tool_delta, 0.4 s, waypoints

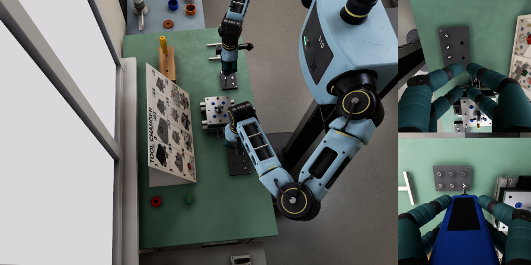R 96 1100 799, 1 100 1, 10 1 -100, 31, tips 20 -23 129, 19 24 130, -19 26 130, -19 -25 130. L 107 1073 441, 0 100 -1, -100 0 -1, 3, tips 19 10 131, 19 -10 131, -19 -9 131, -19 10 131. Base. Camera 2106, -2 91 41, 100 2 0

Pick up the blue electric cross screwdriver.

R500500500500500500485t499524490i500462478m500462481r500537481 L500500500t500500499i500501500m500500500r500500500 B500500500
